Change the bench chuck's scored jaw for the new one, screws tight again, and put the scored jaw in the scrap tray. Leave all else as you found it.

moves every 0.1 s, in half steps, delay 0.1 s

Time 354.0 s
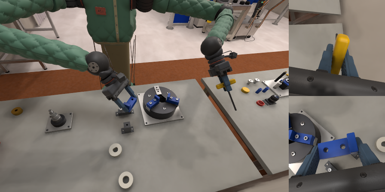C550 R499617338559577475461500408068e344551374 L609605351542560432480433429017e642569502

R569500593501464498500
R565504591500464500500
R569510593500464500500
R565518588500466500500
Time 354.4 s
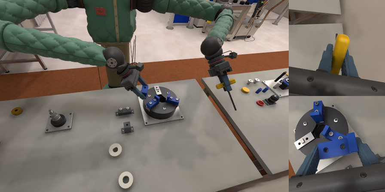C550 R515618358563577491487500401068e356551371 L609605351542560432480433429017e642569502

R564524590501466498500e575538486
R557528581501468498500e571536488
R546534568500472500500
R531546550500480500500
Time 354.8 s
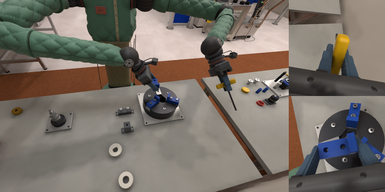C550 R529623376564577508512500401068e370556368 L609605351542560431480433429017e642568502

R518546529500490500500
R505540515500496500500
R500524507
R498510503
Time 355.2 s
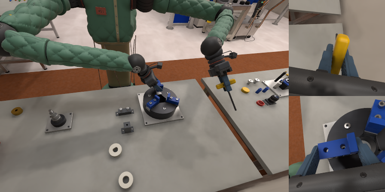C550 R535633383562577514522501402068e377564368 L608605351542560432480433429017e642569502

hold
hold
R499502502
R497510501499500497500
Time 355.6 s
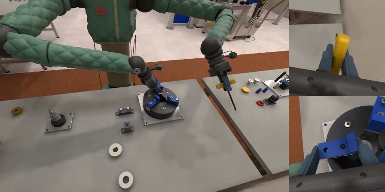C550 R535635383562577514522500402068e377565368 L608605351542560431480433429017e642569502

R497512501
R497510501
R499508502
R499508502
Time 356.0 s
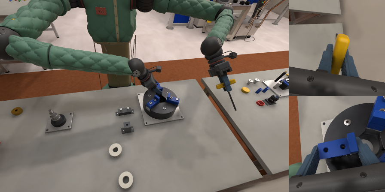C550 R535638383563576514522500402068e377567368 L608605351542560432480433429017e642569502

hold
hold
hold
R497494501
R497486501
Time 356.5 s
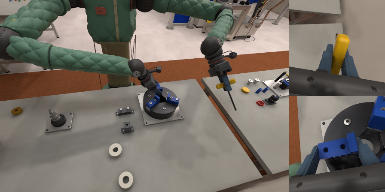C550 R535639383563576514522500402068e377568368 L608605351542560431480433429017e642569502

R497480501
R497478501
R498484503
R498490503
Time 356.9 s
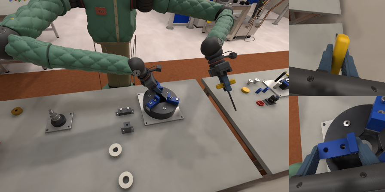C550 R535636383563576514522500402068e376567368 L608605351542560432480433429017e642569502

hold
hold
R498502503
R498506503e512508500
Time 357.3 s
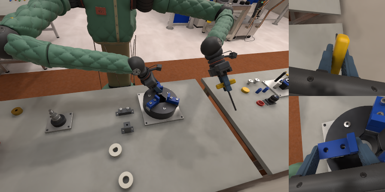C550 R535636383563576514522500402068e376566368 L608605351542560432480433429017e642569502

R498508503
R497506501
R496508502
R496506502
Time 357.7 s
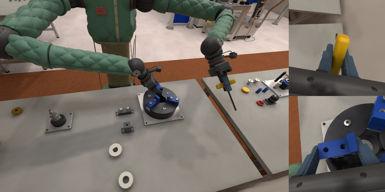C550 R535638383563576514522500402068e377567368 L608605351542560431480433429017e642569502

hold
R499498502
hold
hold
R499500502500500500516
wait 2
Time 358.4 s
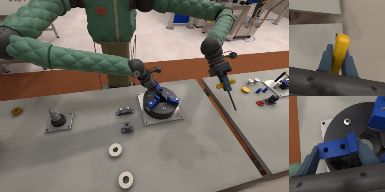C550 R535639383563576514522500402068e377567368 L608605351542560431480433429017e642569502

hold
hold
hold
hold
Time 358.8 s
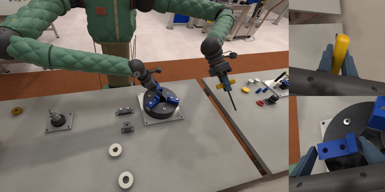C550 R535639383563576514522500402084e377568368 L608605351542560432480433429017e642569502

R496496502
R496496502
R498496503
R498496503
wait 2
R495488501
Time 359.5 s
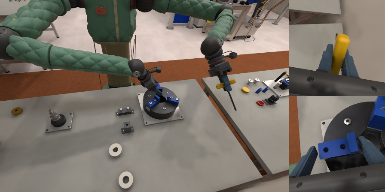C550 R535639383563576514522500402084e377568368 L608605351542560432480433429017e642569502

R488478500
R480462498
R472450496497498501460
R463450488491490504460
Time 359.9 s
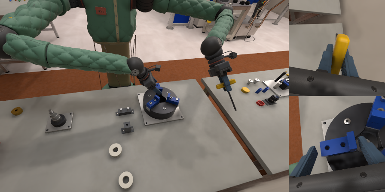C550 R533635382563576514522500402084e374565368 L608605351542560431480433429017e642569502

R453462482482480508460
R445484475472468512472e484468500
R438502467466458515500e487470502
R436512463464450518500
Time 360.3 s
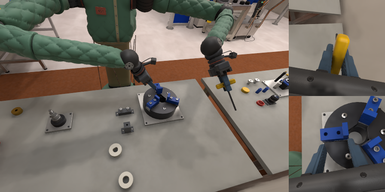C550 R523628378557581512536489407038e368557368 L608605351542560431480433429017e642569502

R431514463465446521500
R430516462466442522500
R431514460468440523500
R431514460473438523500
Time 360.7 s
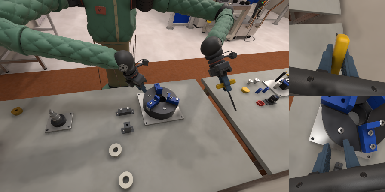C550 R509631370540591509571476434026e364551369 L608605351542560432480433429017e642568502

R431514460474438524500
R428514461478436526500e509480501
R430514462481438526500e509480501
R436516463486442524500e514488499
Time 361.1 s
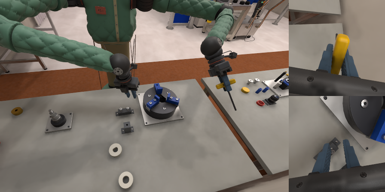C550 R494635361519598505596482478026e362546370 L608605351542560431480433429017e642569502

R445520468490450522500e513496498
R459532479493462517500e514510496
R471540486496476511500e522520494
R485534494499488506500
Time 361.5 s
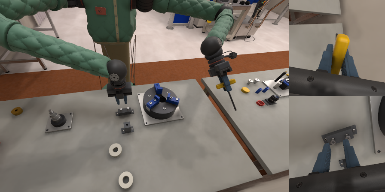C550 R483641354503600501599497516026e362544370 L608605351542560432480433429017e642569502

R494522499
R496510502
hold
hold
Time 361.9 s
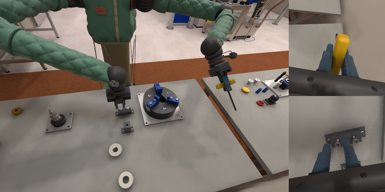C550 R481647353500600501598500522026e363546370 L608605351542560432480433429017e642569502

R499498502
R499498502
hold
R499496502
R501498503
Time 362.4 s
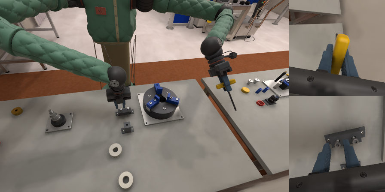C550 R481647353500600500598500522026e363546370 L608605351542560432480433429017e642569502

hold
R499498502
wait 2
R497506501
R497516498
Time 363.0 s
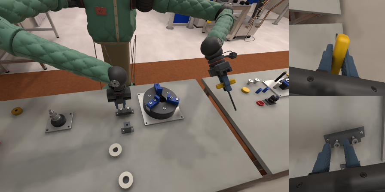C550 R481647353500600500598500522026e364546370 L608605351542560432480433429017e642569502

R498520499
R497518501
hold
R499502502
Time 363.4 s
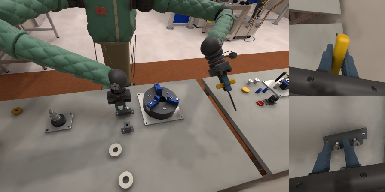C550 R481651352500600501598500522026e364549369 L608605351542560432480433429017e642569502

R499498502
R498498503498500499474
hold
R497496501
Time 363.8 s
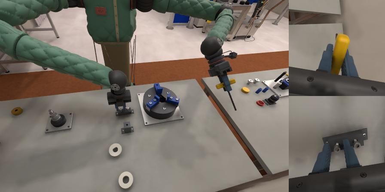C550 R481652352500600500598500522018e364549369 L608605351542560431480433429017e642569502

hold
hold
hold
R498486503
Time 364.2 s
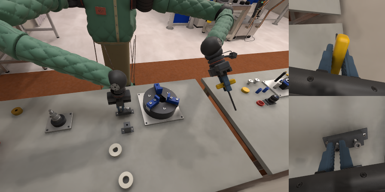C550 R481652352501600500598500522011e364549369 L608605351542560432480433429017e642569502

R498474503
R501452503
R506436506e513468501
R522434515e526470499
